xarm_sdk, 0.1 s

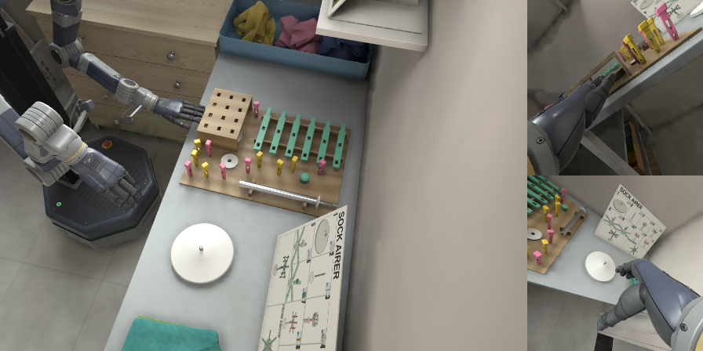R 554 -261 1023, 0 0 -100, 100 0 0, 96, tips 15 -12 123, 21 106 124, 4 106 125, -13 107 122, -28 104 102. L 484 134 755, 54 9 -84, -83 -15 -54, 30, tips 55 -104 75, 26 -143 97, 5 -153 102, -17 -145 97, -40 -121 88. Base. Camera 1053 -562 1893, -19 48 -86, 91 41 3
right.set_servo_cartesian([554.5, -261.0, 1022.7, -179.9, 0.0, 90.0])
right.set_gripper_position(850)
right.move_thumb(14.9, -11.9, 123.1)
right.move_index(21.1, 105.6, 124.2)
right.move_middle(3.9, 106.2, 125.3)
right.move_ring(-12.6, 106.7, 121.6)
right.move_little(-28.2, 104.3, 102.2)
left.set_servo_cartesian([483.7, 133.7, 754.8, -147.1, -0.2, -79.9])
left.set_gripper_position(263)
left.move_thumb(55.3, -103.8, 74.6)
left.move_index(26.4, -143.5, 96.8)
left.move_middle(4.6, -153.4, 101.9)
left.move_ring(-17.4, -145.1, 97.4)
left.move_little(-39.6, -121.0, 87.8)
base.move(0.0, 0.0, 0.0)

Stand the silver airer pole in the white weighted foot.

right.set_servo_cartesian([554.4, -260.9, 1022.7, -179.9, 0.0, 90.0])
left.set_servo_cartesian([489.5, 134.4, 755.4, -147.1, -0.2, -80.0])
left.set_gripper_position(264)
left.move_thumb(56.1, -103.5, 74.1)
left.move_index(26.5, -143.4, 97.0)
left.move_middle(4.8, -153.0, 102.2)
left.move_ring(-17.3, -144.4, 97.0)
left.move_little(-40.1, -122.8, 85.4)
